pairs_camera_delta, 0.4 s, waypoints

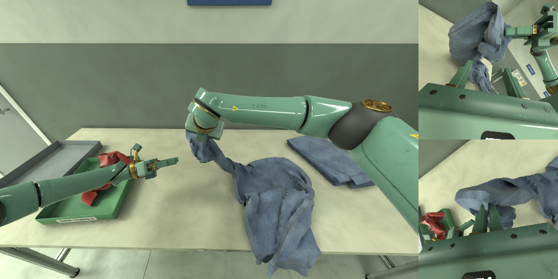R -23 -9 520, -10 31 95, 96 27 1, 6. L -137 84 547, 97 -20 13, 12 -6 -99, 63. Base. Head 0 37. Camera 1392, 0 -80 -60

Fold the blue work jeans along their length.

R: position x=+0 y=+0 z=+0 rotation rx=+0.1 ry=+0.0 rz=+0.0 grip=+1 | L: position x=+4 y=-10 z=+8 rotation rx=+12.8 ry=+1.2 rz=+6.1 | base forward=+0 left=+0 turn_left=+0.0 | head pan=-0.1 tilt=+0.1
